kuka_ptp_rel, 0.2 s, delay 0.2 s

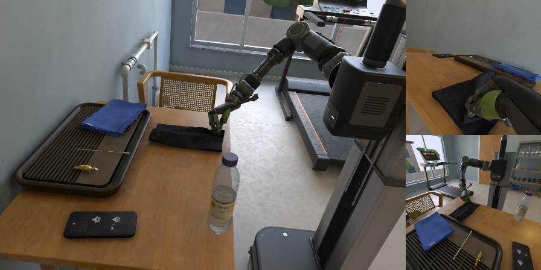R joints 130 66 8 109 -136 22 76, 457 -145 31, 0 59 -81, 92 31 23, 0, tips 14 46 112, 25 50 109, 6 55 115, -12 48 55, -26 45 51. Torso joints 699. Camera 511 864 621, 0 -85 -52, -99 -6 9

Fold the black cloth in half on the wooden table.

PTP_REL {A1 -0.03, A2 -0.24, A3 -0.37, A4 -0.62, A5 -0.08, A6 0.72, A7 0.19}
SET_thumb({thumb_x -5.0, thumb_y -40.0, thumb_z 19.0})
SET_index({index_x 6.0, index_y 28.1, index_z 10.0})
SET_middle({middle_x 3.0, middle_y 32.0, middle_z 10.0})
SET_ring({ring_x 0.4, ring_y -0.4, ring_z 4.5})
SET_little({little_x -0.2, little_y -1.0, little_z 2.9})
